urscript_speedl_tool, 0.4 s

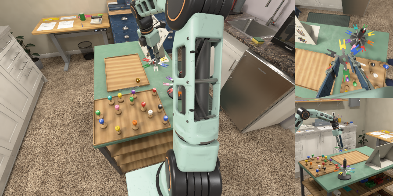R 44 429 664, 25 94 22, 64 1 -77, 33. Base. Head -15 50. Camera 703, 0 77 64, 100 0 0

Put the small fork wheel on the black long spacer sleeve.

speedl(in_tool([0.097, 0.114, -0.004, -0.23, -0.02, 0.65]), a=5)
rq_move(206)
set_base([0.000, 0.000, 0.000])
set_head([0.00, 0.00])
